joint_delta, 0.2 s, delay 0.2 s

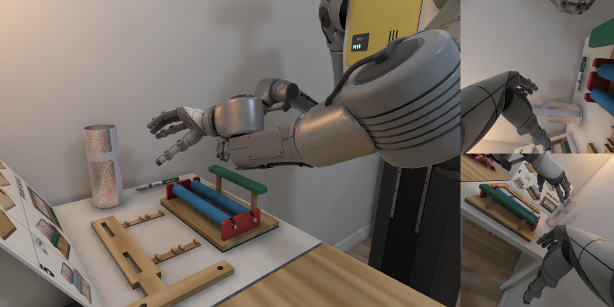R joints -24 14 -15 143 12 -74 -3, 369 -240 81, 9 3 -100, 93 34 10, 104, tips 9 -10 133, 25 112 135, 7 113 135, -11 113 131. L joints 52 33 -87 98 -39 -34 54, 616 -86 166, 81 -18 -56, -4 94 -35, 104, tips 9 10 133, 25 -113 135, 6 -113 135, -11 -113 132. Torso joints 821. Base. Camera 635 615 351, -25 -93 -28, -97 26 1

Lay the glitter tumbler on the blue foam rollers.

L480485569389352702511500t500500500m501500500r500500500 B500500500
